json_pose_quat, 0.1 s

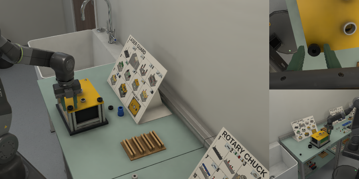R 409 19 1029, 0 0 -100, 91 -42 0, 39. Base. Camera -224 -1004 1923, 59 58 -57, 69 -72 -1
{"arm": {"position": [0.409, 0.019, 1.029], "rotation": [0.000, 0.841, 0.540, 0.002], "gripper": 0.039}, "base": [0.000, 0.000, 0.000]}

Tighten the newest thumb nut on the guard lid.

{"arm": {"position": [0.409, 0.018, 1.028], "rotation": [0.000, 0.701, 0.713, 0.002]}}
